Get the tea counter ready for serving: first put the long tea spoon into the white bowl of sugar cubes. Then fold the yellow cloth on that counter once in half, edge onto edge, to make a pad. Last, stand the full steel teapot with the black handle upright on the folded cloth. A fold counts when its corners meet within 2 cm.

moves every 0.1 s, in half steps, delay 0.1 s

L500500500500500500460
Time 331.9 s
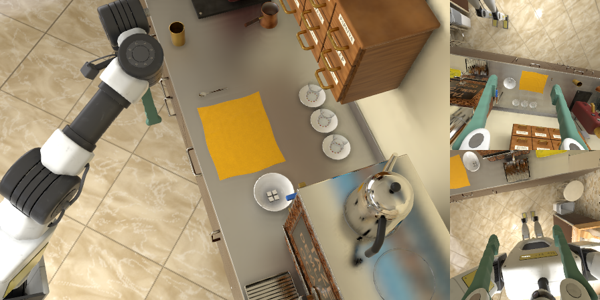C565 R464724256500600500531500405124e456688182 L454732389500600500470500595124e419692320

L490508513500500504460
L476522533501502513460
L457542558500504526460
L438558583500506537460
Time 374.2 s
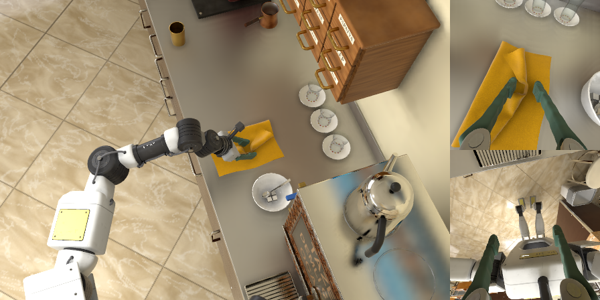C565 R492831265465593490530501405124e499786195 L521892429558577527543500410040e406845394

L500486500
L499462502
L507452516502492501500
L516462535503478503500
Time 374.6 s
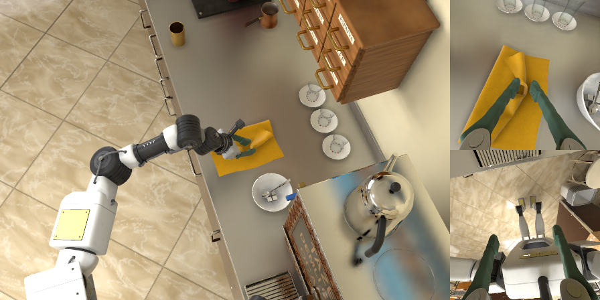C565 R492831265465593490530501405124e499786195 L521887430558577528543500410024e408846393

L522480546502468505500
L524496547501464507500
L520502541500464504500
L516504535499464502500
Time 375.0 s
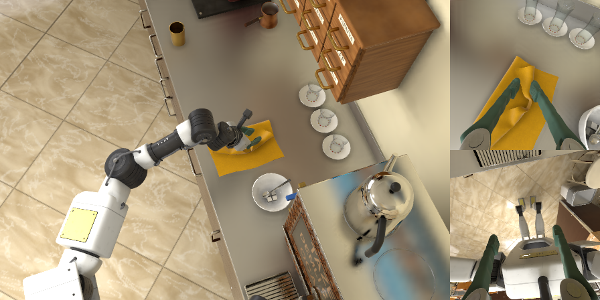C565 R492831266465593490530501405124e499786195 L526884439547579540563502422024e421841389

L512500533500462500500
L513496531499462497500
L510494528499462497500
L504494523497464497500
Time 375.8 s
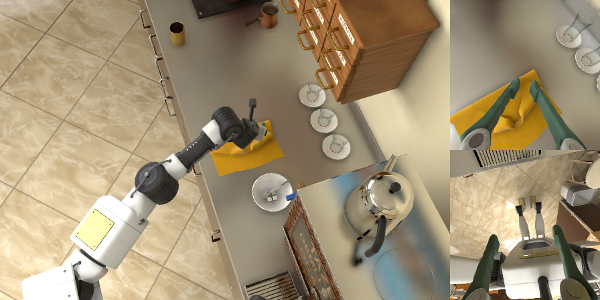C565 R492831265466593490530501405124e499786195 L528883449522581554594497466024e447832373

L488508493490474503500e548468446
L486508492490476503500e526478469
L485508489490476503500e504496495
L484506491490476503500e496504505
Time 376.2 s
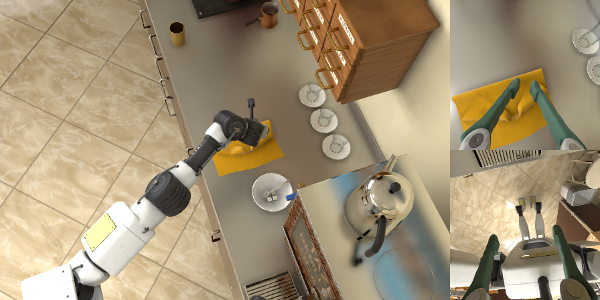C565 R492831265465593490530501405124e499786195 L525885447510586550599497485024e457826363

L480504492487472501500e493506508
L477502486485470500500e494504508
L475500483483468499500e494504508
L473500480481470499500e492504510
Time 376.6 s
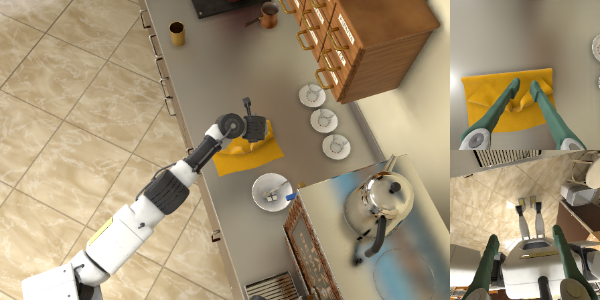C565 R492831265465593490530501405124e499786195 L521885444500591542600497507024e455827365

L475500477478472500500e494510510
L478502476480476501500e494510508
L485502479485482500500e497510507
L488500487489488500500e497510507
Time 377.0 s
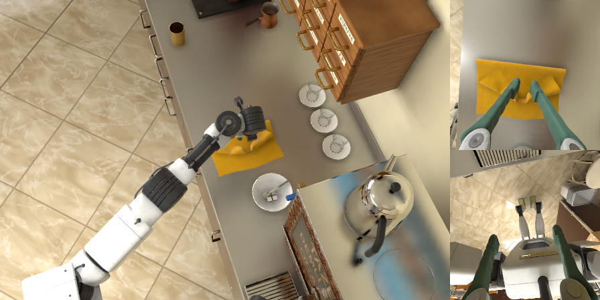C565 R492831265465593490530501405124e499786195 L516886439493596526596499527024e454828367

L494500493
hold
hold
L504516495500500500476e501518503
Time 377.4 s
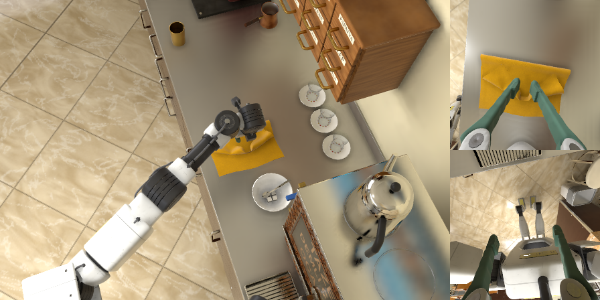C565 R492831265465593490530501405124e499786195 L515886438492597523595500531024e453829368

L505532493e501538507
L505538493e501546507
L505534493e500544506
L503528493e502530501
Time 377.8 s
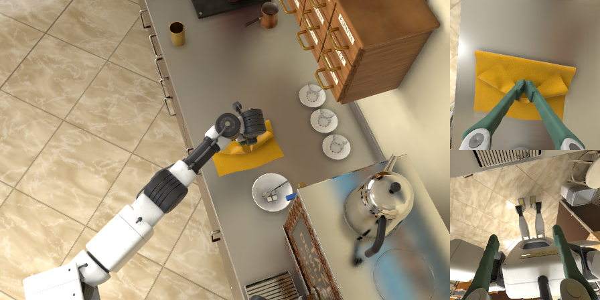C565 R492830266465593490530501405124e499786195 L516892437492597523595500531000e454836369

L499526491e498522504
L502514496
hold
hold
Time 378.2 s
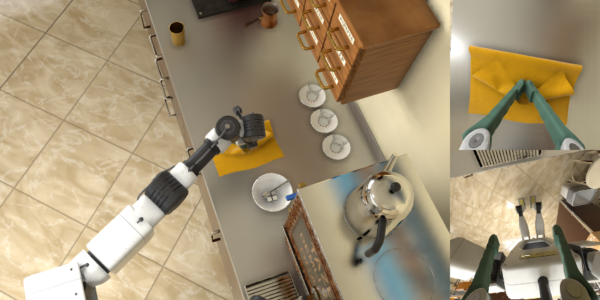C565 R492831265465593490530501405124e499786195 L516896436492597523595500531000e454841369

hold
L500498496500500500540
L502496494500500500540
L502496494500500500540
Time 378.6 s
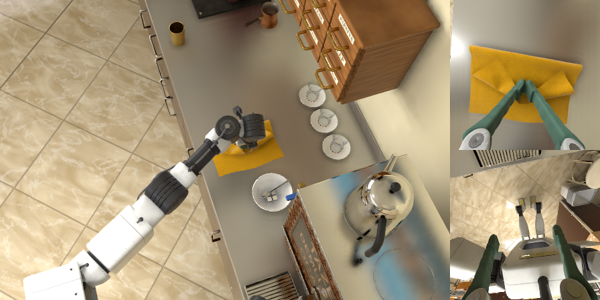C565 R492831265465593490530501405124e499786195 L516896435493597523595500531000e454841369

L502496494500500500540
L501498492500500500540
L501498492500500500531
hold
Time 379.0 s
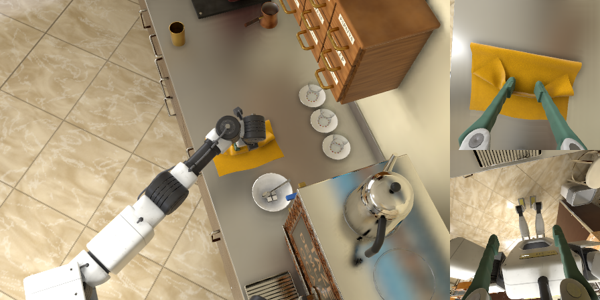C565 R492831265465593490530501405124e499786195 L517895434493597523595500530052e454841369

hold
hold
hold
hold
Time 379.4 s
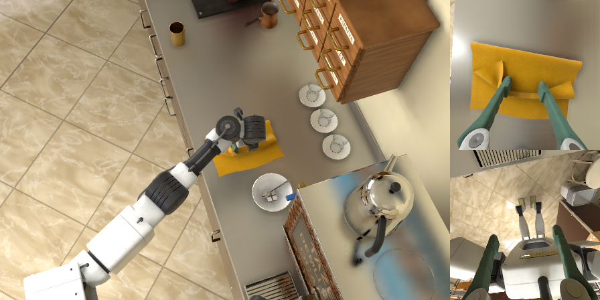C565 R492831265465593490530501405124e499786195 L517895433493597523595500531062e454841369

L503500497500500500538
L507498494
L507498492
L507498494
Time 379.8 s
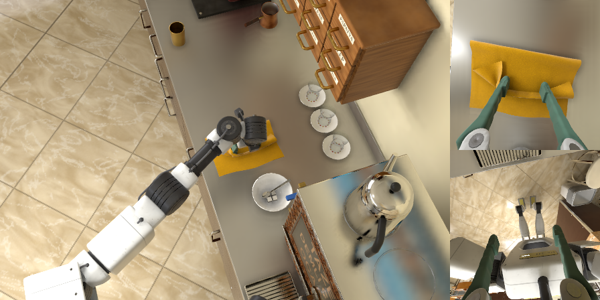C565 R492831265465593490530501405124e499786195 L518895433493597523595500530078e454841368

L503500497
hold
L500500500
hold
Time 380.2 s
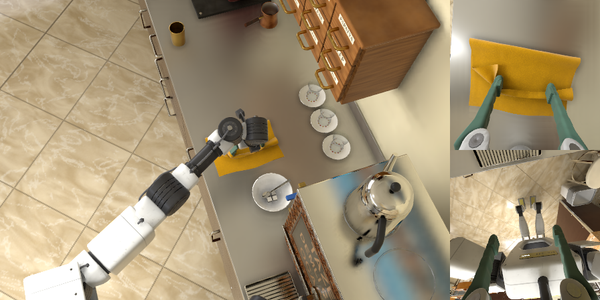C565 R492831265465593490530501405124e499786195 L518895432493597523595500530100e455841368

L501500498500500500524
L496500494
L489498491
L486498488
L485498485
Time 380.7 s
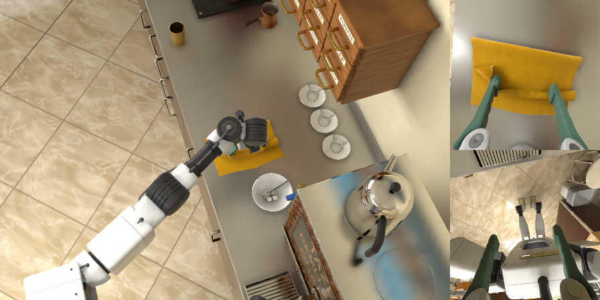C565 R492831265465593490530501405124e499786195 L517894431493597523595500530119e454841368

L483496482
L485496483
L491498490
hold
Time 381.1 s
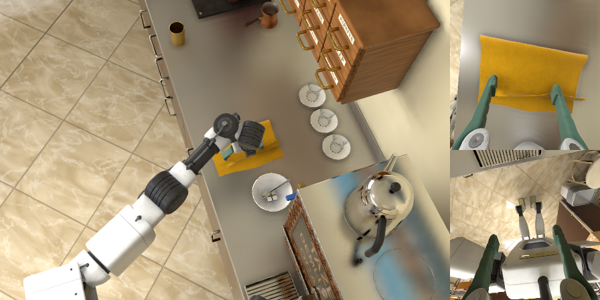C565 R492831265465593490530501405124e499786195 L514894428493597524595499530124e453841369

hold
hold
hold
hold
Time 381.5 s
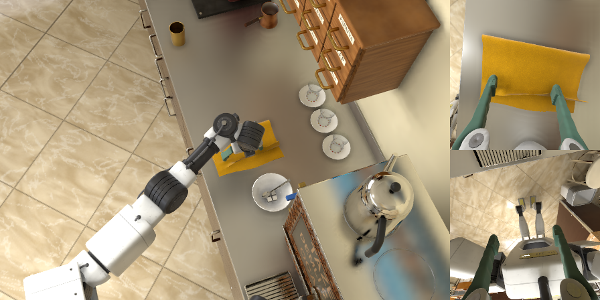C565 R492831265465593490530501405124e499786195 L514894427493597523595500531124e453840369

L506492490
L515486478
L522488468
L522492462
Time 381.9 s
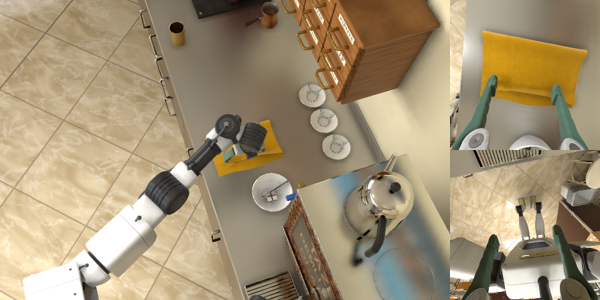C565 R492831265465593490530501405124e499786195 L516892424493597523595500530124e454839368

L522482463
L519468469
L513460479
L505462489
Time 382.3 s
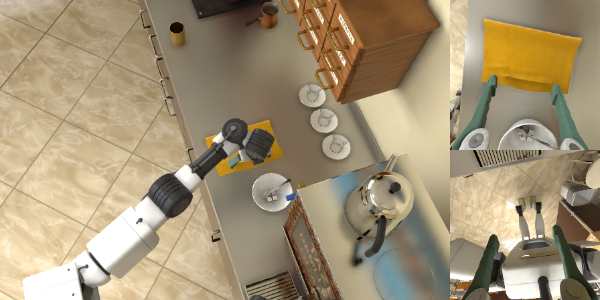C565 R492831265465593490530501405124e499786195 L520887417493597523595500530124e457835365

L501476498
L500492500
hold
hold
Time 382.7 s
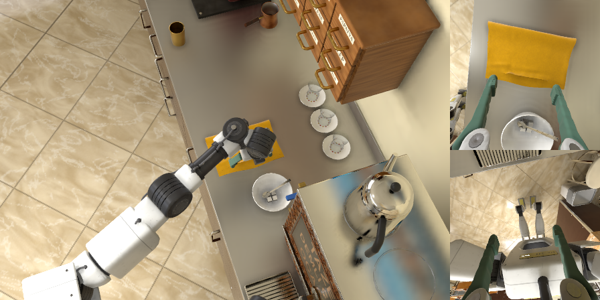C565 R492831265465593490530501405124e499786195 L521882416493597523595500530124e457831364

L517482505504498491460
L537460511507494479460
L555434514508494469460
L567414515511492461460
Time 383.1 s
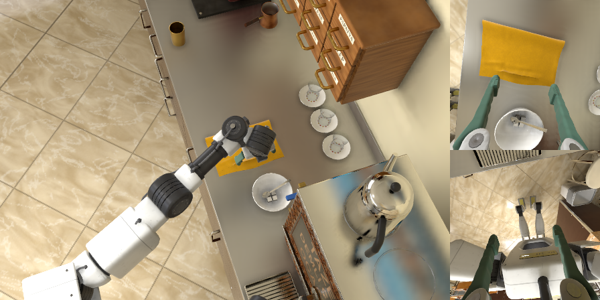C565 R492831265465593490530501405124e499786195 L526877417502597526594489533108e458831364

L573398511512494455460
L571390505512496455460
L566386501510496454472
L561382495508498454500
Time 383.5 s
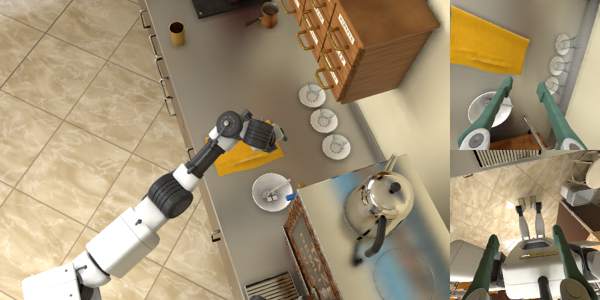C565 R492831265465593490530501405124e499786195 L541854419531589535584457535051e458830363

L551378491507502455500
L544376488507504457500
L537374485506504459500
L529372482506506459500
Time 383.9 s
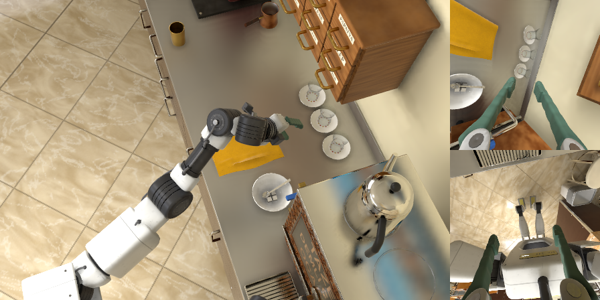C565 R492831265465593490530501405124e499786195 L552827417558572538565431531044e458828362

L521372476503508460500
L511372472503508460500
L505372467503510460500
L499376461503512462500
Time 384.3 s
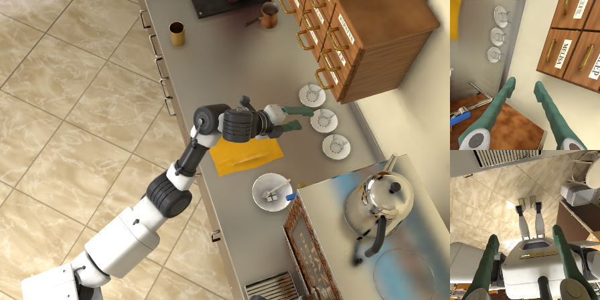C565 R492831265465593490530501405124e499786195 L556798411578550536543414526044e458825362

L493378454502514464500
L490382444503516467500
L489388433502518468500
L489396422501520470500e517486475
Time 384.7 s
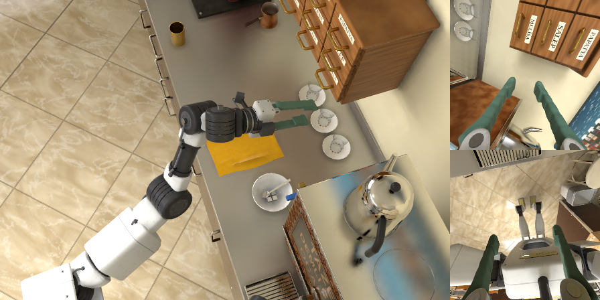C565 R492831265465593490530501405124e499786195 L554772400592527528522405521044e458821360

L492406410502522473500e525488465
L496420399504524476500e526490463
L499436387502526479500
L502452380502528484500
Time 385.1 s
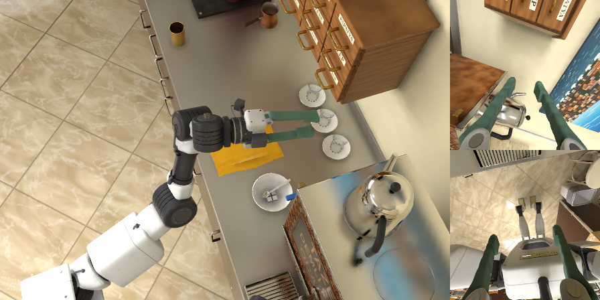C565 R492831265465593490530501405124e499785195 L552752379599508512506402517044e463818353

L505466372503530488500
L505478377503530493500
L503488402502524494500e500494496
L502500432501516498500e482506534
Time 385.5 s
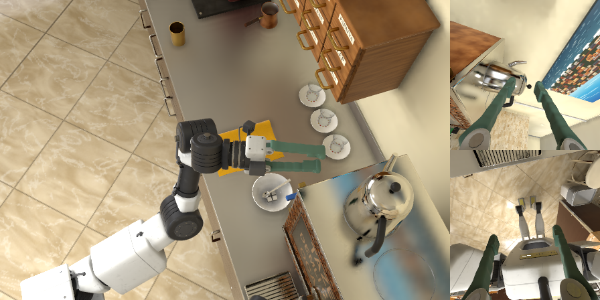C565 R492831265465593490530501405124e499786196 L553745352600499491501401514044e468816343

L501508451502514501500e478504538
L503508451502514501500e486502523
L505506441502516501500e493504512
L510512422502520501500e497504507
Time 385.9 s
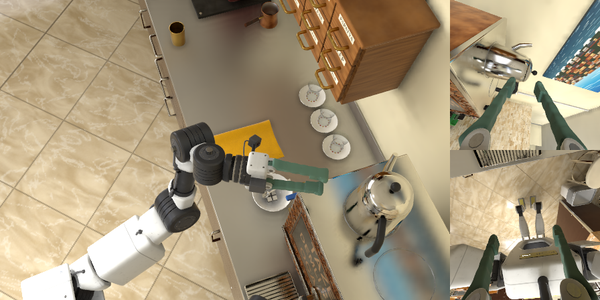C565 R492831266465593490530501405124e499786195 L553746340598499481502401513044e465817349

L518514414501520503500e498506504
L530512439501514503500e497500503
L533504468e493496506
L522502489
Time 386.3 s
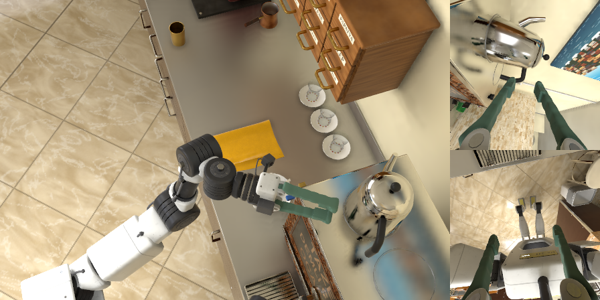C565 R492831265465593490530501405124e499786195 L558749325595501470504401512044e464817349

hold
L499502502
hold
L506500500
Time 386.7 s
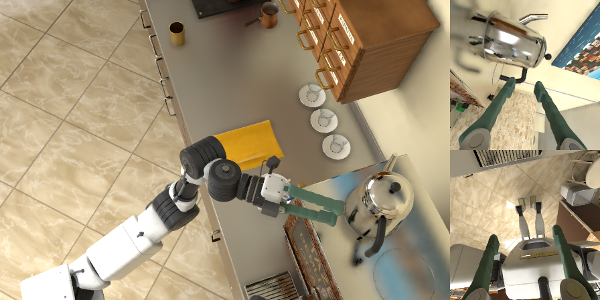C565 R492831265465593490530501405124e499786195 L560749324595501470504401512044e464816350

L523500490
L541502480500502500500
L559504472500504500500
L567504469
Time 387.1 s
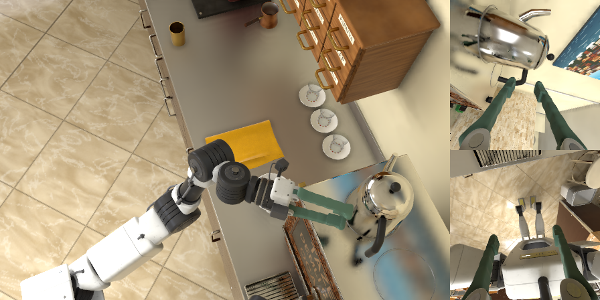C565 R492831265465593490530501405124e499786195 L566749321595501469505401512044e465816348

L558502474
L545500480
L538498485499500497500
L540500486
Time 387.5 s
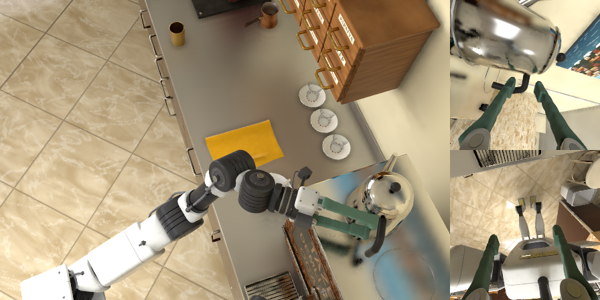C565 R492831265465593490530501405124e499786195 L578749316595501467505401512044e467812342

L539502490
L531500489
L516500493
hold
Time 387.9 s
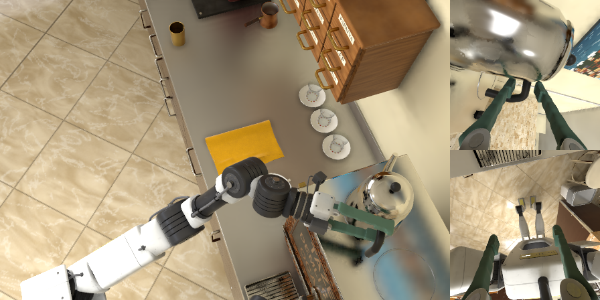C565 R492831265465593490530501405124e499786195 L586749313594500467504401512044e468809337

hold
hold
L502500501500500500460
L500500500500500500460
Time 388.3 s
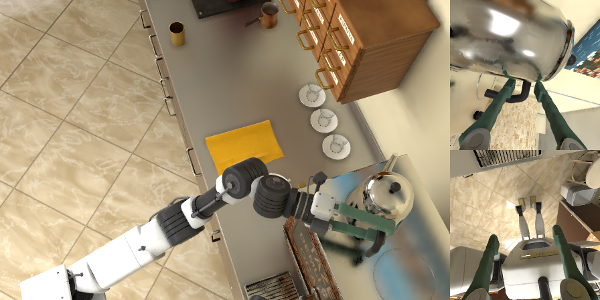C565 R492831265465593490530501405124e499786195 L586749313595500468504401512044e468809337

L498500499500500500460
L500500500500500500464
hold
hold
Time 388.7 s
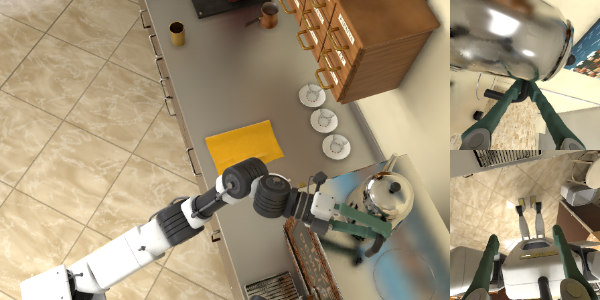C565 R492831265465593490530501405124e499786195 L586749313595500468504401512011e468809337

hold
hold
hold
hold
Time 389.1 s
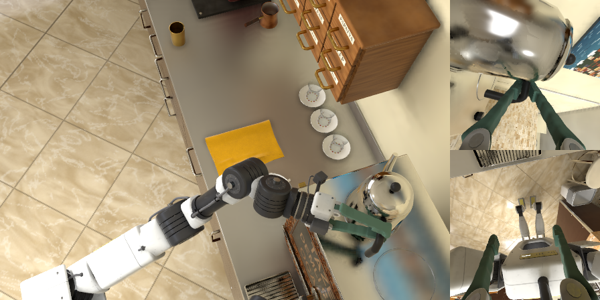C565 R492831265465593490530501405124e499786195 L586749313595500468504401510010e468809337

L500490500500500500500
L500478500503500499500
L498470499505500498500
L495466496508500497500
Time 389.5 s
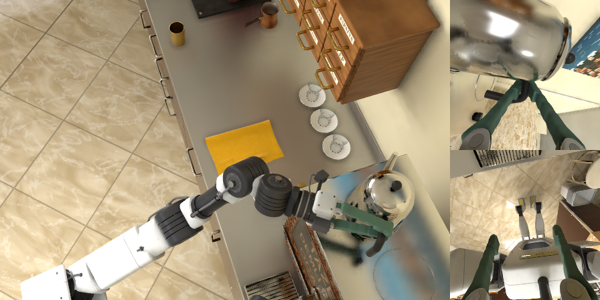C565 R492831266465593490530501405124e499786195 L587748314595501468504401511010e467806336

L491472496509500495500
L491480496
hold
L496492498508500497500
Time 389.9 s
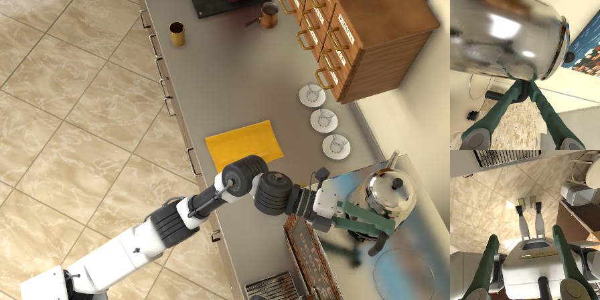C565 R492831265465593490530501405124e499786195 L586744313595500468503400509010e465801334

L496496498
L494494498508500497500
L494494498508500497500
hold
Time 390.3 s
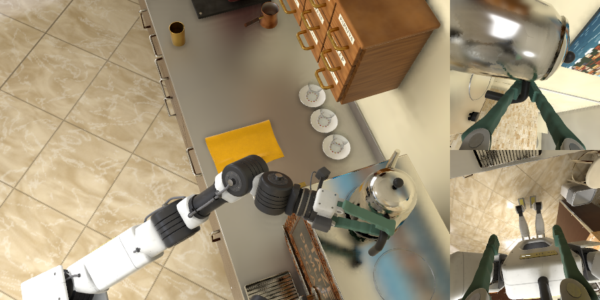C565 R492831266465593490530501405124e499786195 L586744314595500468503400508010e465801334

hold
L497494497507500499500
L490492504
L477486519
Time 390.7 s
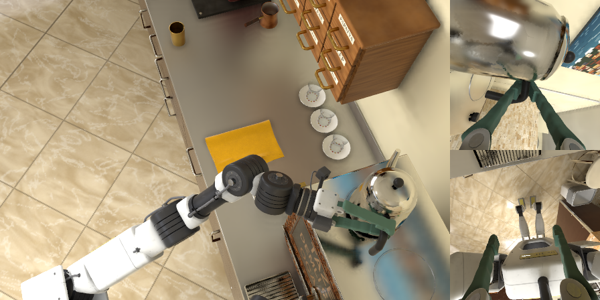C565 R492831266465593490530501405124e499786195 L586744314595500467503400507010e465800334

L466484536
L458484543508498497500
L452488554508494497500
L447492565508490497500
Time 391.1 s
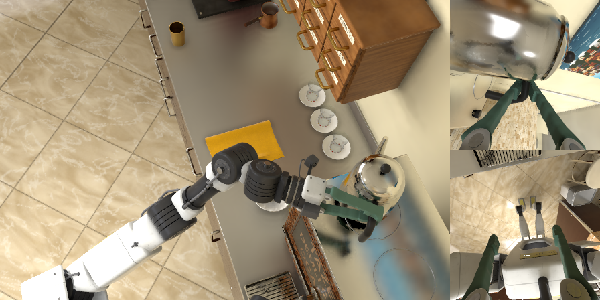C565 R492831266465593490530501405124e499786195 L579742322595501469503400507010e463801339

L442496578505488498500
L435496584505488498500
L435500590507486499500e478526547
L437506591507484499500e477526547
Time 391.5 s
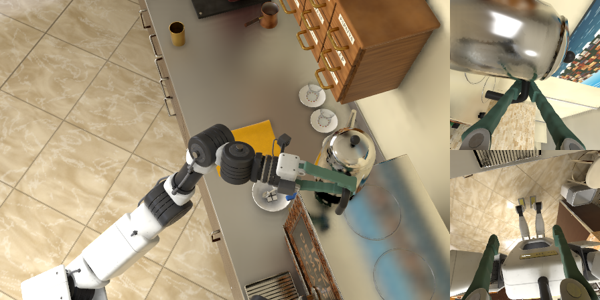C565 R492831266465593490530501405124e499786195 L567742340598500479502400508010e459807350

L442518589507484499500
L448528591507484499500
L451534592507486499500
L454540591507486499500
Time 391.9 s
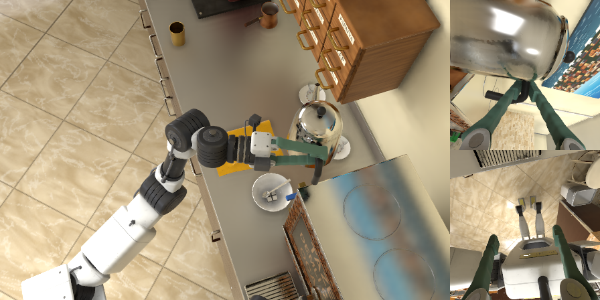C565 R492831266465593490530501405124e499786195 L555747360600500492500400507010e454814361

L454542591504484500500
Re499500502 L456544590504484500500e445540560
Re499500502 L461550585506484500500e436542562
Re499500502 L460558583506484500500e445552551
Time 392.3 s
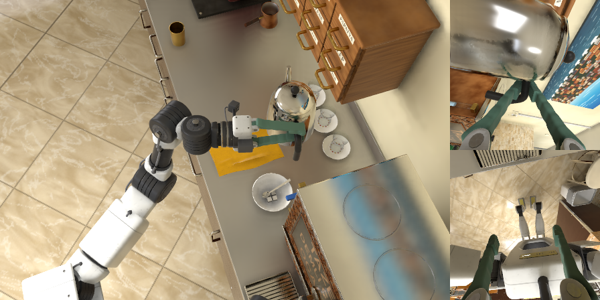C565 R492831266465593490530501405124e499786195 L545758381600499504499400508010e446825373

L463566575506484500500
L467572569508484501500
L472580562506482500500
L475586555506482500500
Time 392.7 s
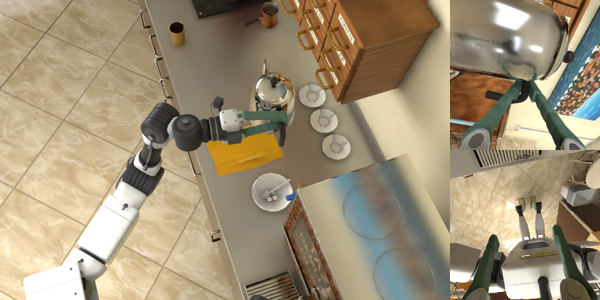C565 R492831266465593490530501405124e499786195 L538774398599499517498400507010e435839383

L479592545506484500500
L486596535506484502500
L489600528504484502500
L491600522506484500500
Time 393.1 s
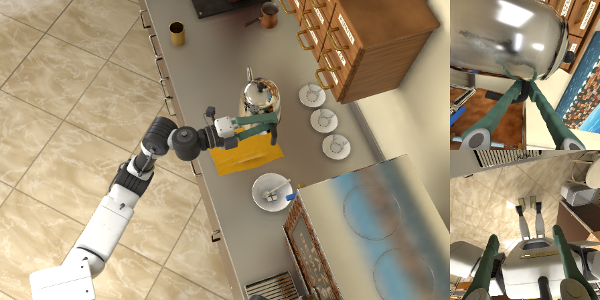C565 R492831266465593490530501405124e499786195 L534796407595499530497400507010e424858387

L492600520506484500500
L492600520504484502500e458570491
L492600519504486502500e457566489
L492600519506486502500e462570482
